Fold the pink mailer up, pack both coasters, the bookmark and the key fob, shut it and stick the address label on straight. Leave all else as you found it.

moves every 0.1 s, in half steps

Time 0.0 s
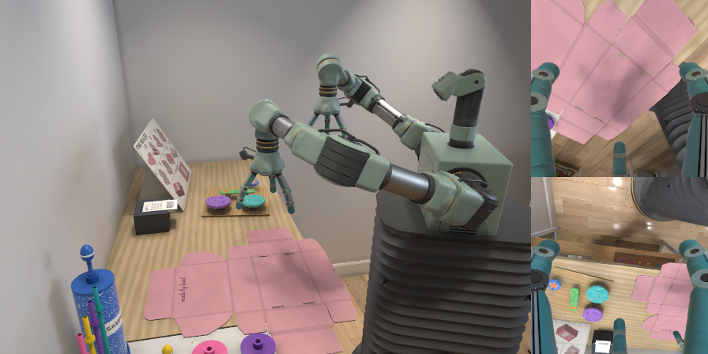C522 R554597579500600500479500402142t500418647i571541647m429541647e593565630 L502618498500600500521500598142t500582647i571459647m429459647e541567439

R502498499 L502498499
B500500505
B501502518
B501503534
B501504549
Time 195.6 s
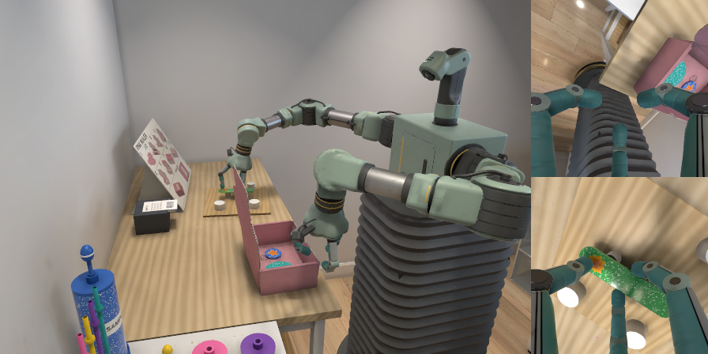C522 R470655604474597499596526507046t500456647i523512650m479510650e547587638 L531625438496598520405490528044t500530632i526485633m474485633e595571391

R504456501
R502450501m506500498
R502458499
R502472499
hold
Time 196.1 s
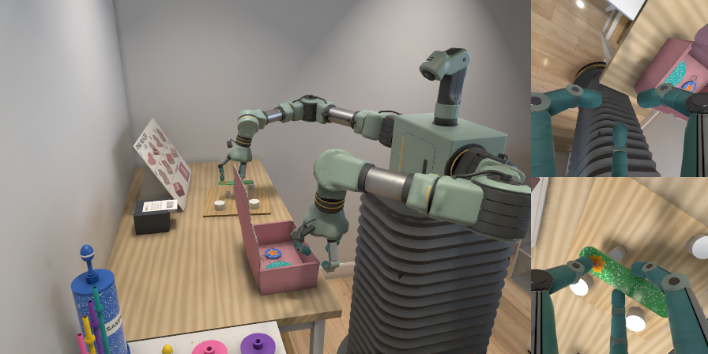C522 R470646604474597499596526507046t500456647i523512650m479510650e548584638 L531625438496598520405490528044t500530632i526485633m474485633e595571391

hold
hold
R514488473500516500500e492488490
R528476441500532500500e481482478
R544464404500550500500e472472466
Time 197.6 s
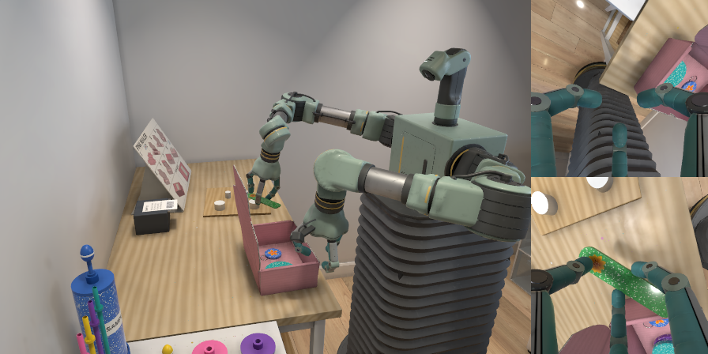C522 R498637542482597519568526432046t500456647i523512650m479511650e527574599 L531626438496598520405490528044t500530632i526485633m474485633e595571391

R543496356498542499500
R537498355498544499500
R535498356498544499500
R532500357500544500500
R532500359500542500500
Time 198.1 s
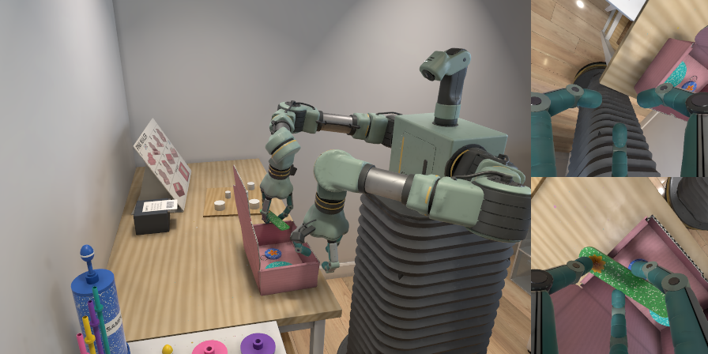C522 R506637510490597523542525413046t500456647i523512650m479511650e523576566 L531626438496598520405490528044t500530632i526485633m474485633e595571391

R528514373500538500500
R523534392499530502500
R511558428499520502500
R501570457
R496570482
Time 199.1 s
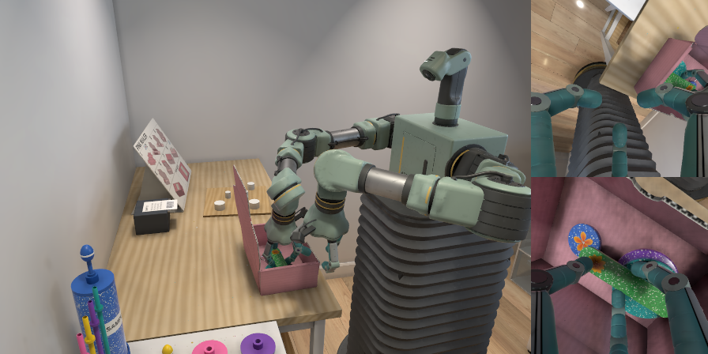C522 R509657486495597525522526406046t500456647i523511650m479511650e529591539 L531626438496598520405490528044t500530632i526485633m474485633e595571391

hold
Ri495501499
hold
Ri497501500m504500499 Lt500503501i503498502m497498502
Ri499500500m501500500 Lt500506507i510495511m491494511
Rt500499500i500501500m499500500 Lt500511511m491494510
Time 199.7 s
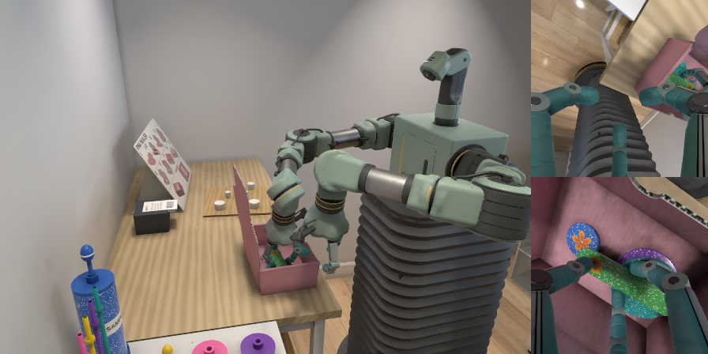C522 R509657486495597525522526406046t500456647i523510650m478510650e529591539 L531626438496598520405490528056t500534637i532481639m468482640e595571391

Rt500497500i502501500m498501500 Lm494496507
Rt500496500i503502500m497502500 Lt500506505i502499502
Rt500495500i504503500m496503500 Lt500504503
Rt500490500i515511498m484511498 Lt500501500
R503500505t500493500i520516496m479515496 Lt500499499
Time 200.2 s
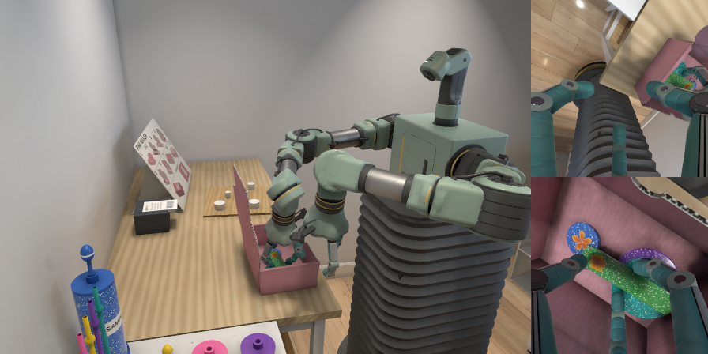C522 R509657486494597525522526406062t500448647i530514648m471514648e529591539 L531626438496598520405490528067t500543645i536480643m464479643e595571391

Rt500498500i519516496m480515496
Rt500503500i514512496m486512496
Rt500506500
Rt500507500i502503499m497503499
Rt500507500i494496502m500501501
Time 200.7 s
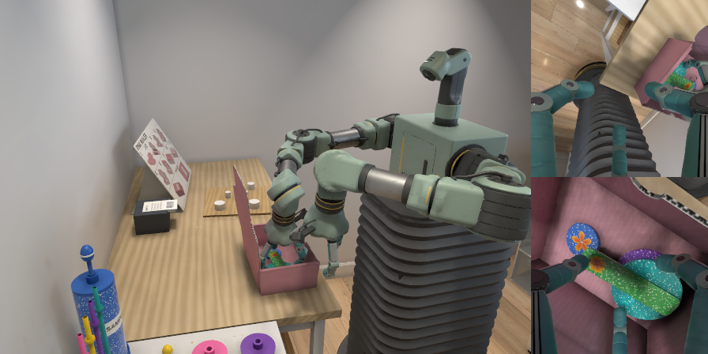C522 R509657486494597525522526406087t500451647i546528644m455527643e529591539 L531626438496598520405490528066t500541644i536480643m464479643e595571391

Rt500506500i492494503m502499502
Rm504498502
Ri494496501m505497502
Rm506497502
Ri494497500m506497501
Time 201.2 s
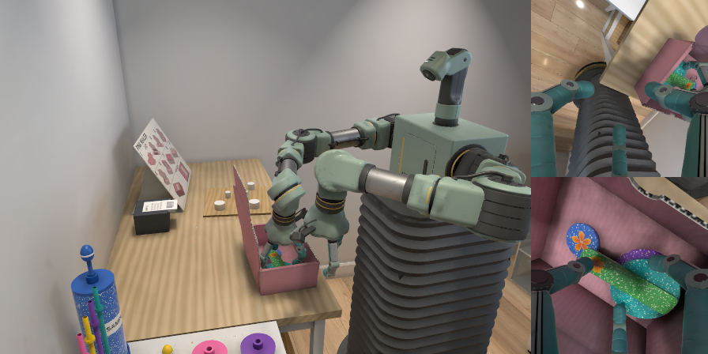C522 R509657486494597525522525406075t500457647i540522647m458524646e529591540 L531625438496598520405490528066t500541644i536480643m464479643e595571391

Ri494498500m506497501
Ri493498500m506497501
R501496504
R505468505i494499500m504499501
R506432508500498500500
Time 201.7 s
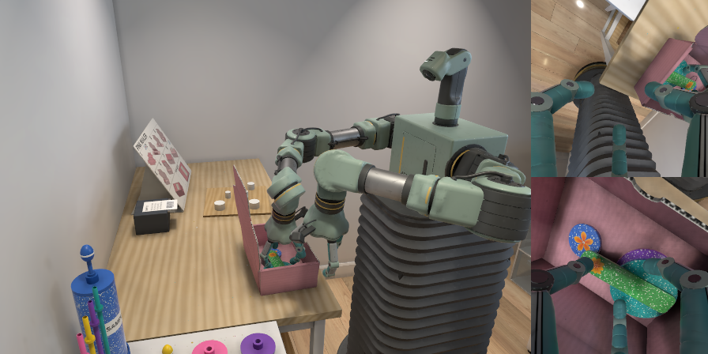C522 R510654486494597525522526406066t500457647i534520647m465521647e529591540 L531626438496598520405490528066t500541644i536480643m464479643e595571391

R507400519495488497500i501501500m499500500
R507390535488474491500i503501500
R504402561479448484500i504501500
R498422584470426482500m498501499
R491438601463410482500
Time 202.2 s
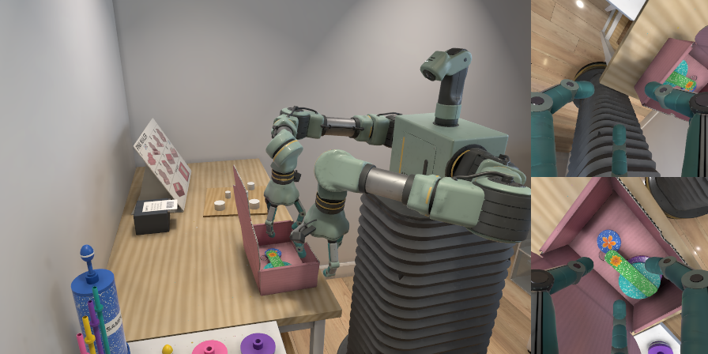C522 R510635495496599513549513414069t500457647i537521647m464521647e525578557 L531625437496598520405490528066t500541644i536480643m464479643e595571391

R488446605462406486500
R485448602467404491500
R480450596471402499500 L500494500502502501500
R473450594478400504500 L481480493503514503500
R467452593483398508500 L457462484503530503500
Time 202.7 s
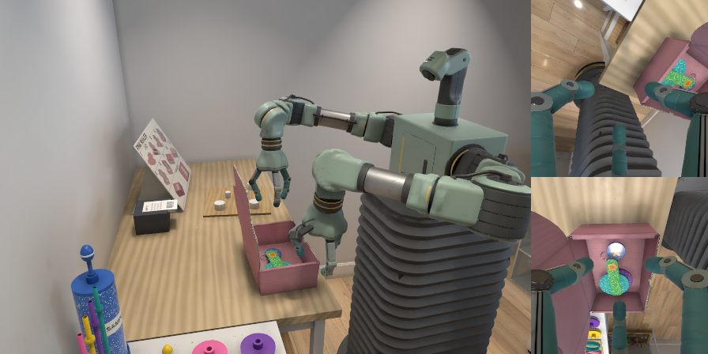C522 R505623518503599487597494477070t500457647i537521647m463522646e525575590 L529624437496597522406489532066t500541644i536480643m464479643e595570391

R463454592487398511500 L430444481505544505500
R462458589488398513500 L415438483507550506500
R459460582490398516500 L414446498506546508500
R456464571489398518500 L420460512504538507500
R447472544490402516500 L429480526503528505500
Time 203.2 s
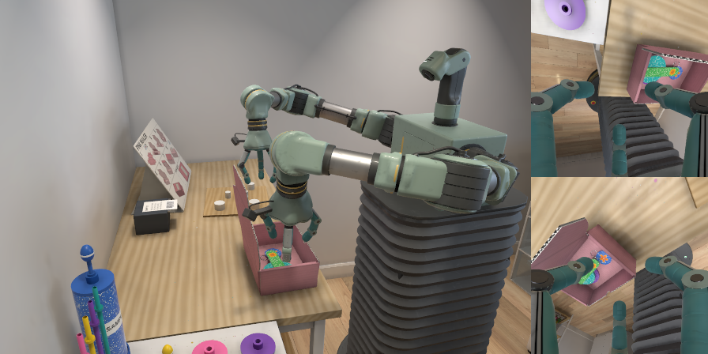C522 R497615534505598481589504546070t500457647i537521647m463522646e530569605 L513614435500596527421484559066t500541644i536480643m464479643e582564402

R436482516491408512500 L432494536501520502500
R427492478490418508500 L433502540499514502500
R421498454490426508500 L435504543499510502500
R424504442488436505500 L439506542499510502500
R436506446491446504500 L446504537502510501500
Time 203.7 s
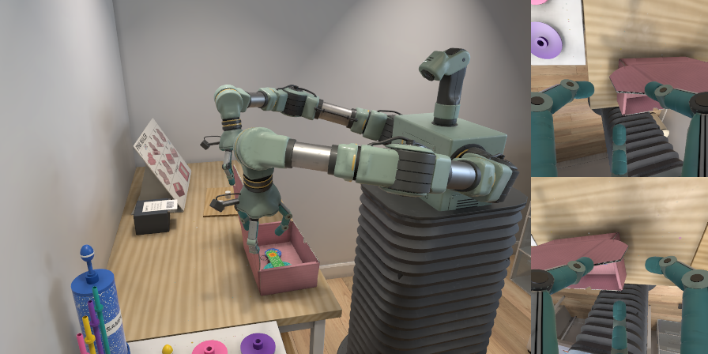C522 R479614528513597477542515590070t500457647i537521647m463522646e526567590 L496614444502596527429483568066t500541644i536480643m464479643e567564418

R460504462493466504500 L466500526
R484500481497484503500
hold
hold
hold
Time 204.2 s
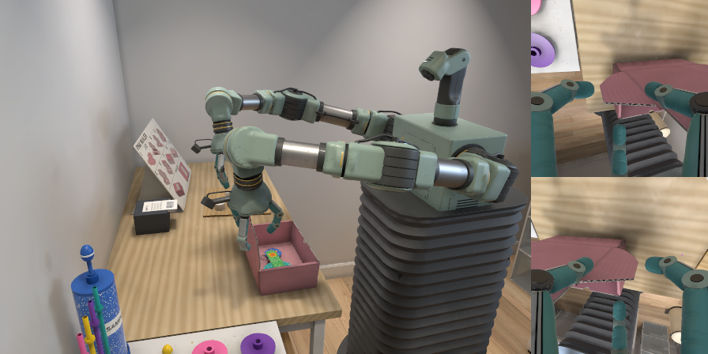C522 R475614525514596477532518593070t500457647i537521647m463522646e525567579 L493614447503596528431482570066t500541644i536480643m464479643e562565425

hold
hold
R503500503 L506500502
R505500503 L506500502
hold
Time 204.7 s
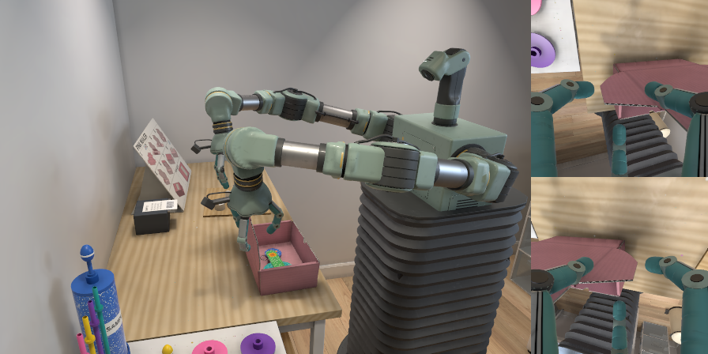C522 R475615525514596477532518593070t500457647i537521647m463522646e525567579 L493614447503596528431482570066t500541644i536480643m464479643e562565425

hold
hold
R507514498500502500500i499500500 L506522508
R510528492499506502500t500504499i494497499m505497499 L508546515498500501500
R513538491499508502500t500501500i499500500m502499500 L512562518
R513534489501508502500t500505499i494497499m505497499 L509558519
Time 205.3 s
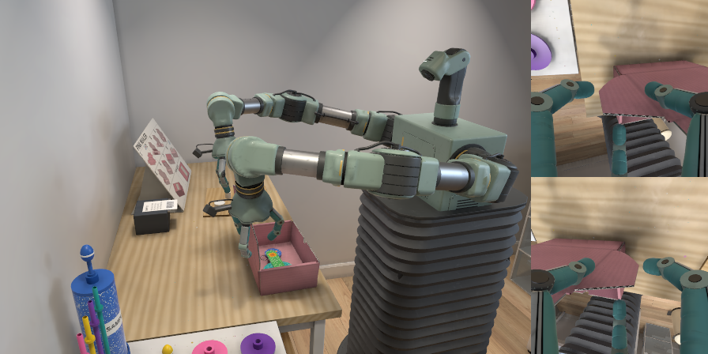C522 R476619524513596477534518592064t500459646i534520646m465520646e525570582 L493621448502596527431482570066t500541644i536480643m464479643e562568422

R510522492500506500500t500499500i502501500m499500500 L507540512
hold
R504500501m498501501
hold
hold
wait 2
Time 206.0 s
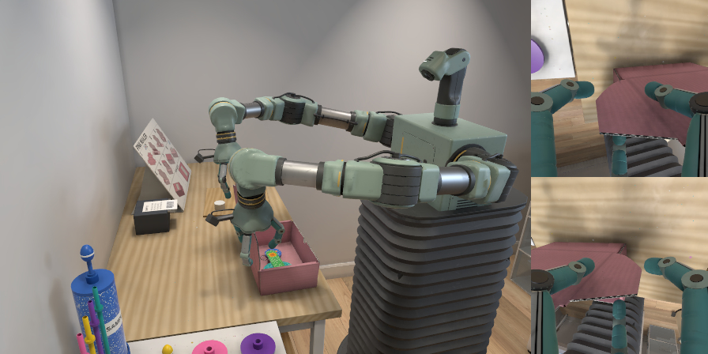C522 R477622523512596476536518591066t500459646i536521646m464520647e524572583 L494626450502596527431482570066t500541644i536480643m464479643e562571421

hold
L503496503
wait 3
Rt500503500i497498500m504498500 Lt500498497i496502495m504502495
Rt500504500i496498500 Lt500495494i496502494m504503494
Rm504498500 Li496502494m504503494
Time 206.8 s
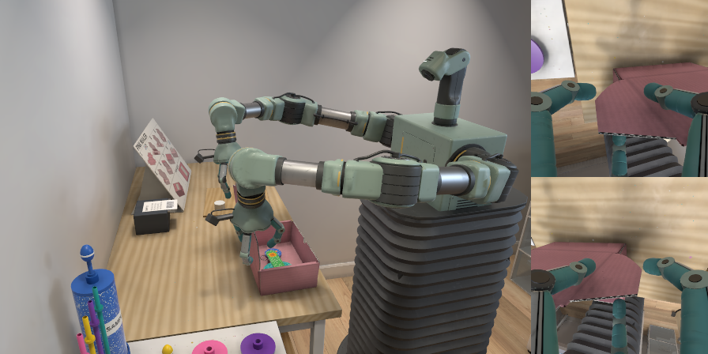C522 R477622523512596476536518591062t500461646i534519646m467519647e524572583 L494626450502596527431482570059t500539641i532481640m468481640e562571421

Rt500504500i496498500m504498500 Lt500496495i496502494m504502494
Rt500504500i496498500m504498500 Li496502495m504502495
Rt500504500i496498500m504498500 Lt500498497i496502496m504502496
Rt500504500i496498500m504497500 Lt500498497i496502498m504502498
Rt500504500i496498500m504497500 Lt500497497i496502499m504502499
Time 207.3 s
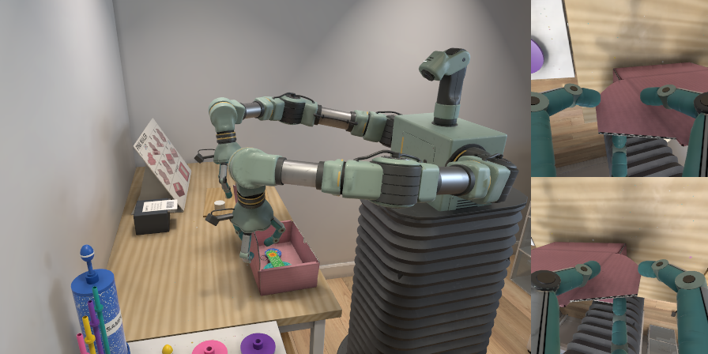C522 R477622523512596476536518591050t500467646i528517646m472516647e524572583 L494626450502596527431482570048t500534635i527484633m473485633e562571421

Rt500504500i496498500m504497500 Lt500497498i496503500m504503500
Rt500504500i497498500m504498500 Lt500496499i496503500m504503500
Rt500504500i497498500m504498500 Li496502500m504503500
Rt500504500i497498500m504498500 Lt500497500i496502500m504502500
Rt500504500i497498500m504498500 Lt500496500i496502500m504502500
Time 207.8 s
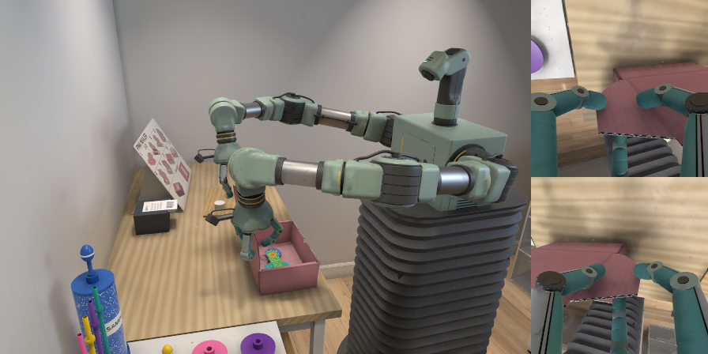C522 R477622523512596476536518591037t500473646i523514646m478513647e524572583 L494626450502596527431482570035t500529633i521488633m479488632e562571421

Rt500504500i497498500m504498500 Lt500494500i496502500m504502500
Rt500504500i497498500m504498500 Li496502500m504502500
Rt500504500i497498500m504498500 Lt500496500i496503500m504502500
Rt500504500i496498500m504498500 Lt500496500i496503500m504502500
Rt500504500i496498500m504497500 Lt500496500i496503500m504502500
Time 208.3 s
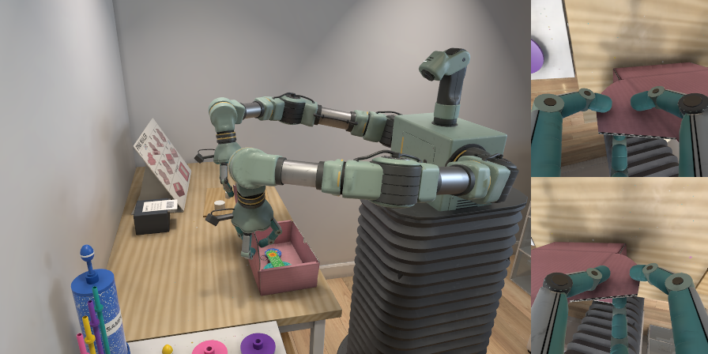C522 R477622523512596476536518591027t500479646i519511646m483510647e524572583 L494626450502596527431482570023t500523633i516491633m484491633e562571421

Rt500504500i496498500m504497500 Lt500496500i495502500m504503500
Rt500504500i496498500m505497500 Lt500495500i495502500m504503500
Rt500504501i496498501m505498500 Lt500495500i495502500m504503500
Rt500504501i496498501m505498500 Lt500495500i496503500m505502500
Rt500504500i496497500m505497500 Lt500495500i496503500m501500500
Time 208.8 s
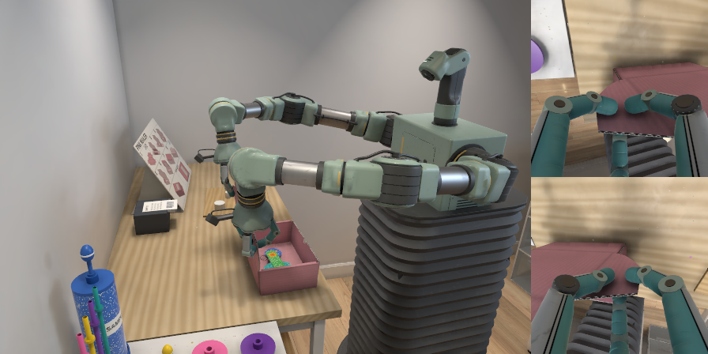C522 R477622523512596476536518591012t500485647i514508647m490506647e524572583 L494626450502596527431482570008t500515633i509495633m490494633e562571421

Rt500506500i494496500m505497500 Lt500495500i495503500
Rt500506499i494496499m501499499 Lt500495500i495502499
Rt500500499i494497499 L504498501t500495500m500500499
Rt500499499i493497499 Lt500495500i499500499
Rt500511495i486493492m516490491 Lt500497498i495503496m505503497
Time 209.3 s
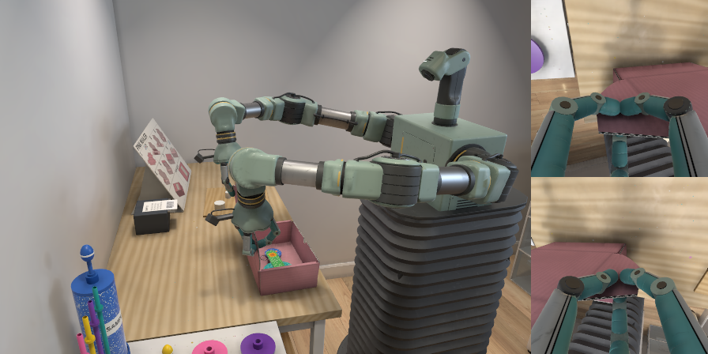C522 R477622523512596476536518591005t500489647i509504647m490506647e524572583 L494626450502596527431482570003t500508633i506497634m489494633e562571421

R506498500502504501500t500522488i474486479m528484479 L506496502500496500500t500491492i486508487m514508489
R515496500501520502500t500528481i467482467m536479467 L514496504498480501500t500486486i479513478m521512480
R522496502503540505500i468483469 L523494508495460503500t500484486i477513475m523513478
R532496503502556507500t500525482 L530494510493442504500t500484486i477513476
R539496502502564507500t500525482e505514549 L534494513495434505500
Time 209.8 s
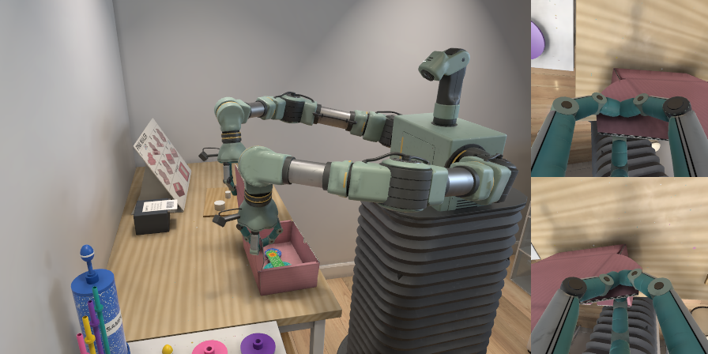C522 R479622523505597476553517583000t500493645i506501646m493505646e525572589 L496626450496597524418483555000t500507632i505498632m490494632e567571415

R540496498502568507500m533479468e506514541 L533496515497430505500
R539498494502568507500 L530498518497428505500
R538498489500568508500 L529498522497428505500
R540498488498568508500m531477469 L526498526498430508500
R539500486497568510500i467485469 L526500528497430510500
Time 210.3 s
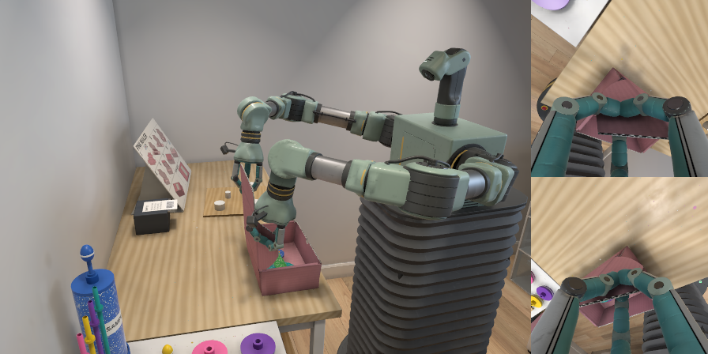C522 R486622523488597479587521546000t500494645i507501646m495506646e527573598 L502626453481597514402480506000t500507632i505498632m490494632e573570407

R536500483497568510500 L525502530499430510500
R534502480495568509500 L523502531499430510500
R533504478495568511500 L521504530501430511500
R533506478493568512500 L520504534503432513500
R533508476492566514500 L520506534502432517500
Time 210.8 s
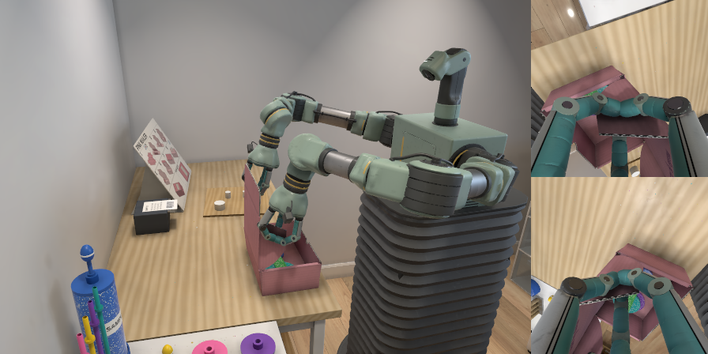C522 R493622521471595487596529495000t500493645i506501646m494506646e526573597 L506626459468595500415472455000t500507632i505498632m490494632e574569408

R533512476487564517500i468485470 L522510535503434519500
R537518479485558525500 L524516533503440526500
R548536490483538539500 L538534529500460539500
R559552503485516550500 L552550522495482550500
R554552508489498542500e498522501 L548550515492500545500
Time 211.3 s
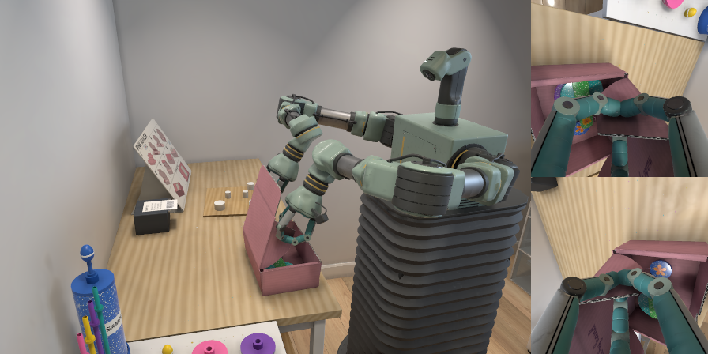C522 R501627518446584491578546458000t500493645i506501646m494505646e525575593 L513631464448584485448455427000t500507632i505498632m490495632e571571409

R535542507494492529500e499504502 L533540509492506531500
R518528503499492518500e500490492 L517528505493508519500
R514524504502492515500e502476486 L513526506493508512500e492504508
R515524500502492515500e506446471 L511524513493510512500e485452533
R514522502503492513500e514414456 L510524509491510512500e480394565
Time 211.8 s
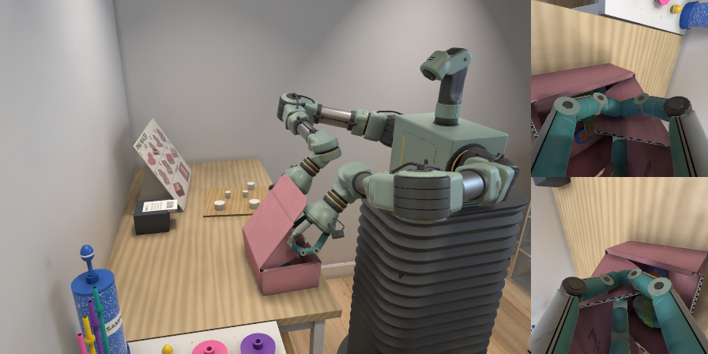C522 R507634520432572486571558460000t500493645i506501646m493505646e525572592 L517637465433572484454443432000t500507632i505499632m490495633e571572410

R509516505e513424460 L508518500e489394565
R505506505e511454476 L505510495m524513477e495434542
R501502502502498501500
hold
hold
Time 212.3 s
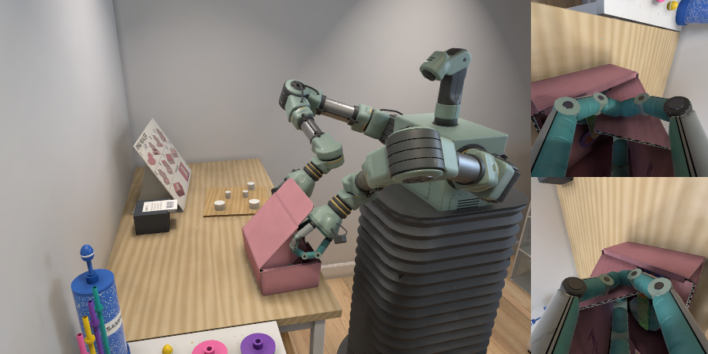C522 R508636520430570484569561461000t500493645i506501646m493505646e527562587 L519639465430569484455439435000t500507632i505499632m490495633e569557418

Rt500522485i472486475m529480474
Rt500510495i487493492m513491492
Rt500499500i501500500m500501500
Rt500498500i501501500m499501500
Rt500497499i502502499m498501499
Rt500497499i502502499m498501499
R500498500t500489500i510508500m490505499
Rt500480501i518513500m486508500
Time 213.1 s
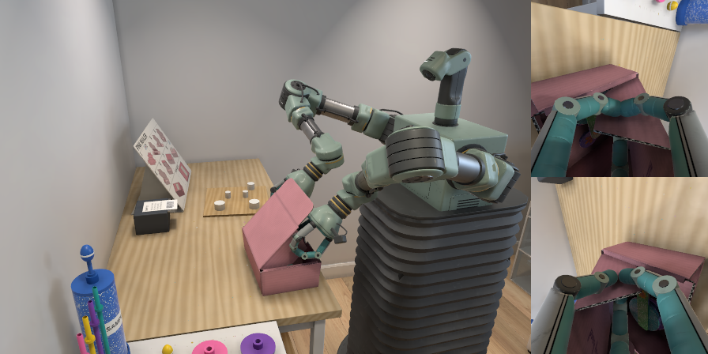C522 R508636520430570484570561462010t500487645i511503645m488508646e527562586 L519639465430569484455439435000t500507632i505499632m490495633e569557419

Rt500480501i518514500m488506500
Rt500492501i510507500
Rt500501501i501501501
R510490503
R521478506
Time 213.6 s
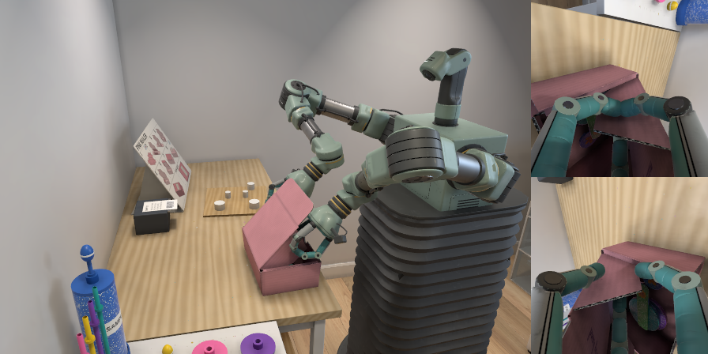C522 R508636520430570485570561462039t500472647i525514646m477514646e527561586 L519639465430569484455439435000t500507632i505499632m490495633e569557419

R533466509
R539460510
R536464512
R530470510
R523468516505496491500
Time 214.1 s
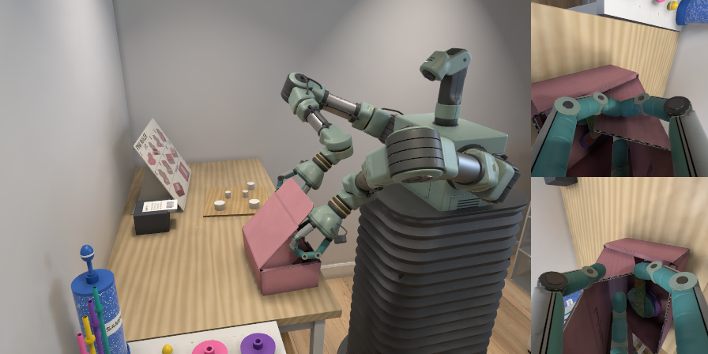C522 R515629522430570484569561462038t500473647i524514647m477514646e530555587 L519639465430569484455439435000t500507632i505499632m490495633e569557419

R517462527511488480500
R518450542515480469500
R519442553517474461500e550470615
R521442551515474460500e551476605
R520450543511476466500
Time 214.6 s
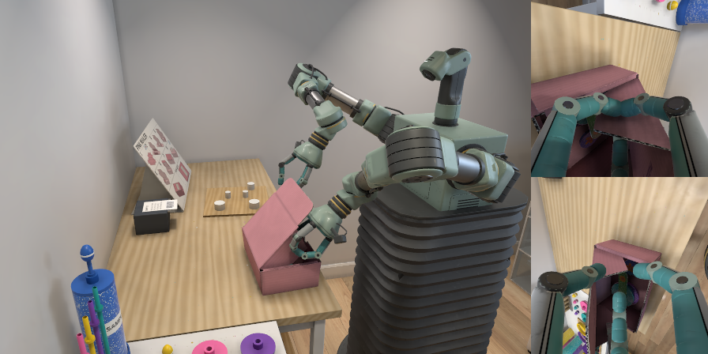C522 R519619531449585484586547479038t500473647i524514647m477513646e538549606 L519639465430569484455439435000t500507632i505499632m490495633e569557419

R516468527506484477500
hold
hold
R502498501
R502498501
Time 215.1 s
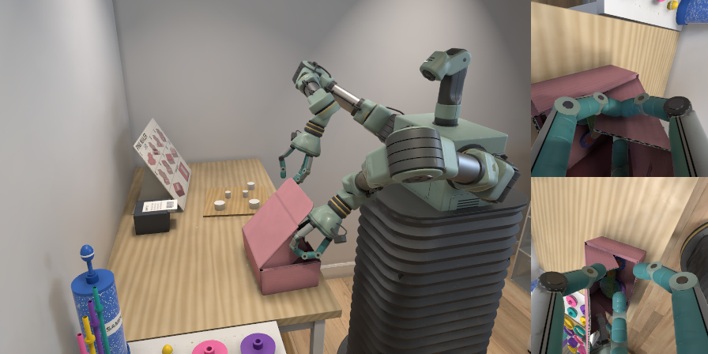C522 R521616534459590483591539486038t500473647i524514647m477513646e541549613 L519639465430569484454439435000t500507632i505499632m490495633e569557419

hold
hold
R513488491510484494500t500493500i506503500m494503500
R524476481520468489500t500485500i513507500m487508500
R537462471527452483500t500478500i519511500m481511500
R542456466530444479500t500475500i523513500m477513500
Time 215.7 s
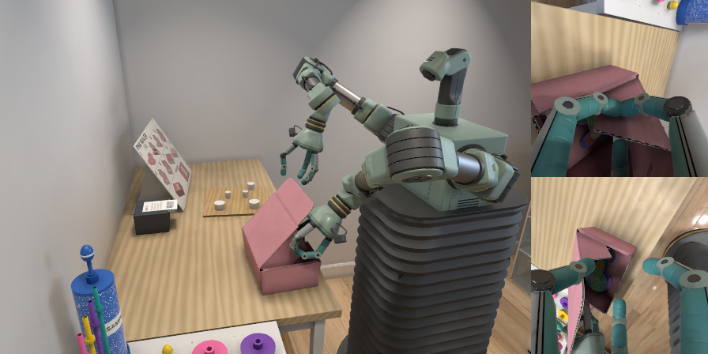C522 R526612531469594487594532509072t500455647i538522647m462522647e542545609 L519639465430569484454439435000t500507632i505499632m490495633e569557419

R547454465531438475500t500473500i524514500m476514500
R546456467528434474500t500473500i524514500m475514500
R545456464524434473500t500481500i520512499m480512499
R542460459520434472500t500489499i512507499m488507499
R528470443517434476500t500493499
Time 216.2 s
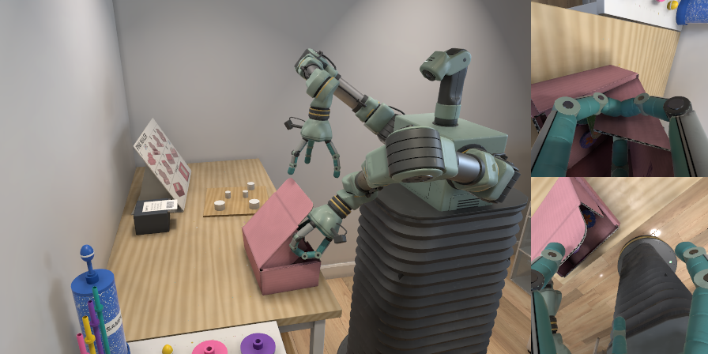C522 R536603523492600497581508558140t500423647i568539647m432539646e542537596 L519639465430569484454439435000t500507632i505499632m490495633e569557419

R512482425513434481500
R488498408507440488500t500498500
R471510401503448495500t500501500
R466518404500456500500
R475522415499464502500
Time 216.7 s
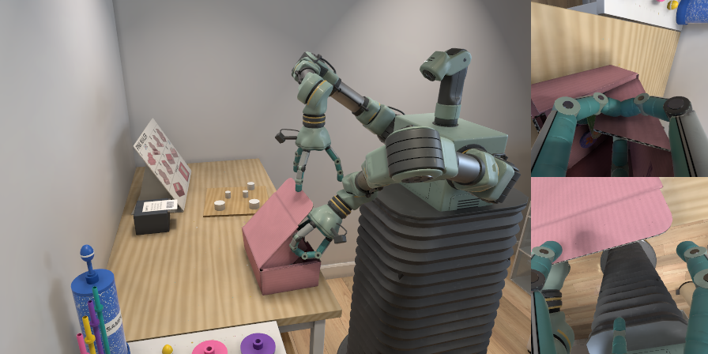C522 R532604502500600501550499586142t500421646i568539647m432540646e538538574 L519639465430570484454439435000t500507632i505499632m490495633e569557419

R498524437498476501500
R517524461
R519516482
hold
R506504500i495496502
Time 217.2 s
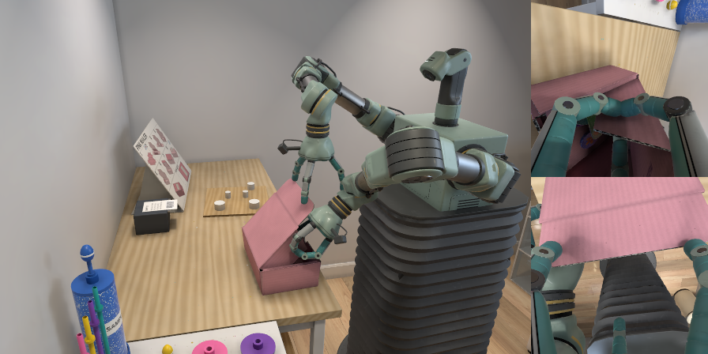C522 R534607495499600501544500590142t500421646i574543644m432540646e537541565 L519640465429569484455439435000t500507632i505499632m490495633e569558419

Ri493495503
Ri492495504
Ri491494504 Lt500487490i482509483m519510484
Ri490493504 Lt500495497i493504495m507504495
Ri489493505 Lt500501500i501500500m499500500
Ri489493505 Lt500502500i502499500m498499500
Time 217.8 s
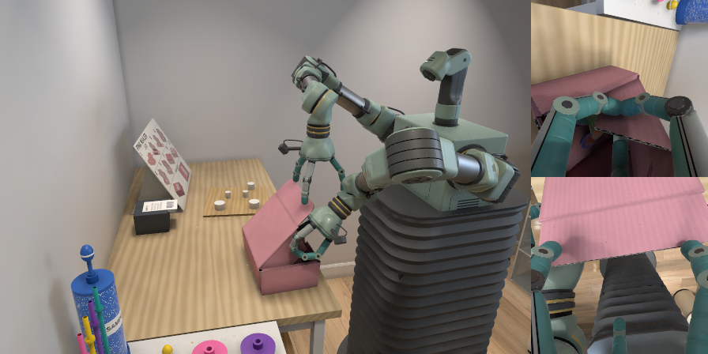C522 R534607495499600501544500590142t500421646i571541645m432540646e537541565 L518640465429569484455439435002t500509633i506498633m489495633e569558419

Ri489493504 Lt500503499i502498499m497498500
Ri490493504 Lt500504499i503498499m497497500
Lt500511500i512491499m491494500
Ri492493503 Lt500516502i519487499m488492500
Li519486499m491494500
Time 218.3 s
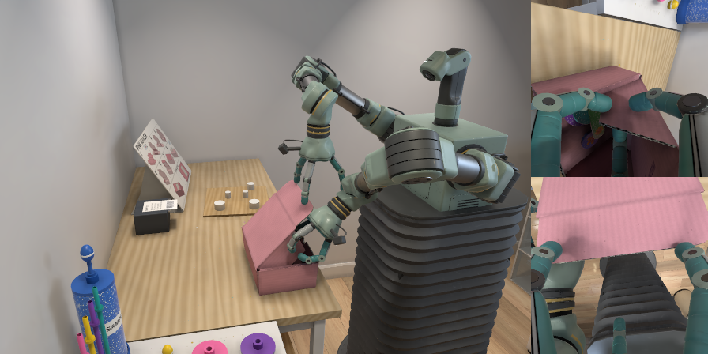C522 R534607495499600501544500590140t500421646i566538648m432540646e537541565 L518640465430569484454439435031t500523633i520489632m479488633e569558419

Ri494495502 Lt500507500i509494500
R501500502499500498500i495495502 Li501499501m499499500
Ri496496502 Lt500500499i497502501
hold
Ri497497501
Ri498497501 L504494501
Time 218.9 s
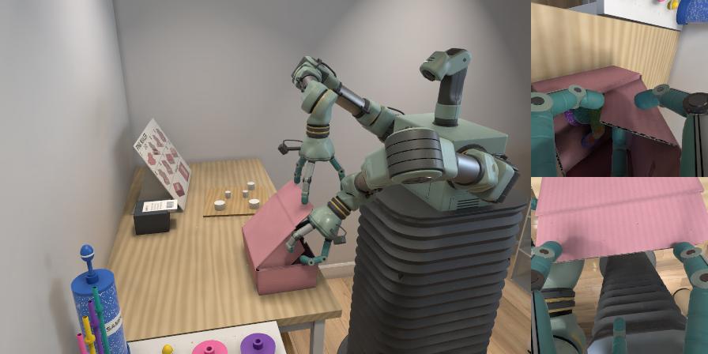C522 R534607495499600501544499590140t500421646i566538648m432540646e537541565 L518640465430569484454439435038t500527632i524486632m477487633e569558419

R501502504 L514486504
Ri499498500 L525476507
L535466509
Ri500499500 L539460508
L537464508
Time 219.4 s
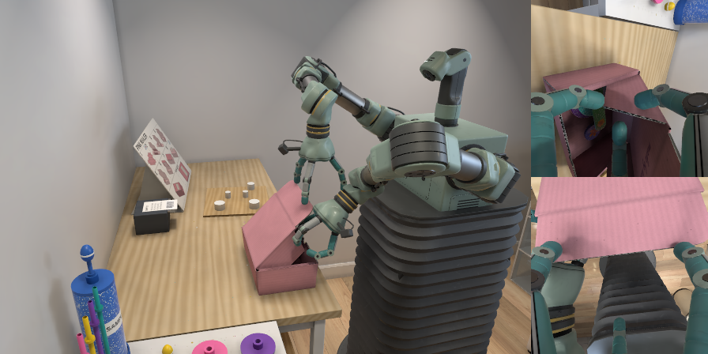C522 R534608495499600501543499590140t500421646i566538647m432540646e537541565 L523635466430569484454439435038t500527632i524486632m477487633e571554419

L532472504502496499500
Ri501500500 L527482484519488493500
L525486461537476485500e568520410
Ri502500500 L527488437552466477500e599538378
Ri503501499 L530486425559460472500e615548380
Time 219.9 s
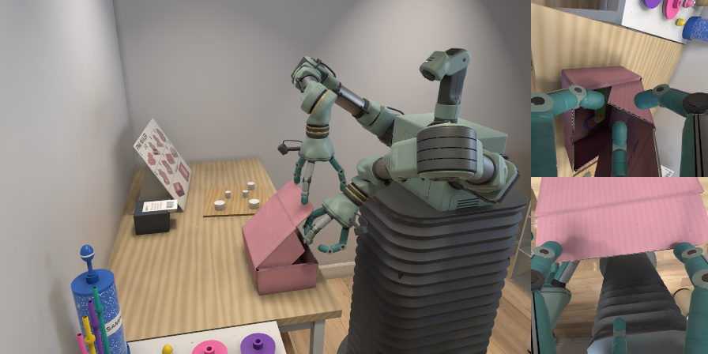C522 R534608495500600501543499590140t500421646i566538647m432540646e537541565 L530631461437577489459455420038t500527632i524486632m477486633e582554407

L529486429555460471500e610548397
Ri503500499 L524488440546464475500e591542425
L516492465529476483500e555526459
hold
hold
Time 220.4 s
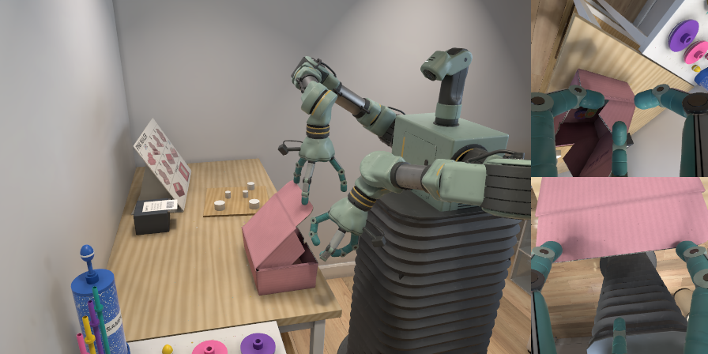C522 R534608495500600501544499590142t500421646i568539647m432540646e537541565 L535630449451587502475489404038t500527632i524486632m477486633e600562391

Ri502501499
hold
R506502502498502499500 L500498500501498498500t500505500i504498500m496498500
R523518500498512499500i501501500 L485504494508490486500t500508505i511494509m489494509
R542538497500524500500 L466512489516482471500t500517513i514492512m486492512
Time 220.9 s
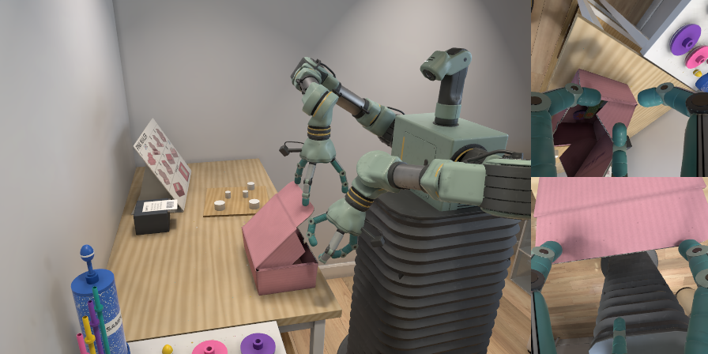C522 R536610495500600501547500588142t500421646i571540646m432540646e537541565 L533630449456590503478493403052t500533635i530483638m470483638e599562391

R561552489500542500500 L446520485522472456500t500526513i520488511m480488511
R573558484500554500500i497500501 L437526487524466449500t500527508i523486506m477486506
R578562478498566499500e493524457 L436532497522462448500t500519502
R578566473498570499500 L443536512519460453500
R572570470498574499500i499499500 L454540525514464462500t500505499i504498500m496498500
